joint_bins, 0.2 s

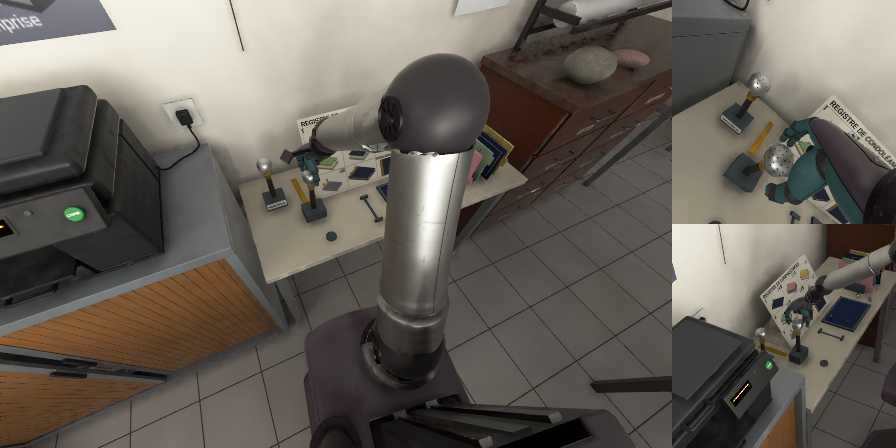R joints 5 26 11 102 6 17 -18, 591 73 212, -1 -2 -100, 96 27 -1, 66, tips 15 7 124, 24 87 126, 7 87 125, -10 40 66, -21 39 60. Torso joints 623. Camera 11 136 777, 55 -14 -82, -24 -97 0

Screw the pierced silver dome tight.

169 145 171 114 145 155 48 174 128 128 128 128 128 128 128 128 128 128 128 128 128 128 128 128
